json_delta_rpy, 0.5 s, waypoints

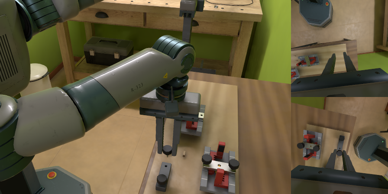R 629 104 94, 0 0 -100, -94 -33 0, 24. L 491 501 186, 0 0 -100, -29 96 0, 33. Base. Camera 836 -337 608, -42 69 -59, 85 52 -1

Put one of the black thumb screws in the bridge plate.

{"right": {"position": {"x": 4.1, "y": 40.4, "z": 37.0}, "rotation": {"roll": 0.0, "pitch": -0.2, "yaw": 32.1}, "grip": 0.17}, "left": {"position": {"x": -0.1, "y": -0.1, "z": 0.1}}}
